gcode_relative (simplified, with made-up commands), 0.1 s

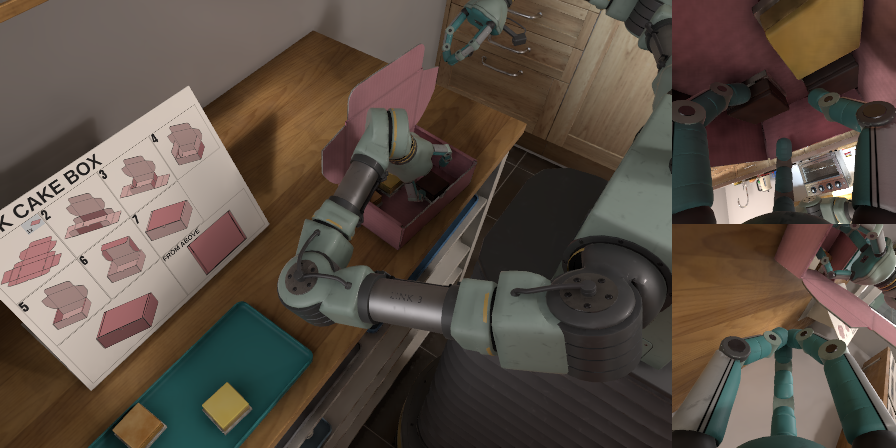R 502 -321 1013, 14 80 -58, 10 58 81, 0, tips 0 -3 146, 2 7 147, -8 4 146. L 417 -90 907, -7 -58 -81, 99 -11 -1, 64, tips 0 34 147, 38 -22 147, -37 -21 147. Base. Camera 103 619 1686, 37 -50 -78, -79 -61 1

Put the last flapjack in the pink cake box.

T1 G91 G1 X0.0 Y0.0 Z0.0 A0.0 B0.0 C0.0 S33.4
T2 G91 G1 X-0.2 Y-3.6 Z0.3 A-0.9 B0.1 C0.0 S64.0
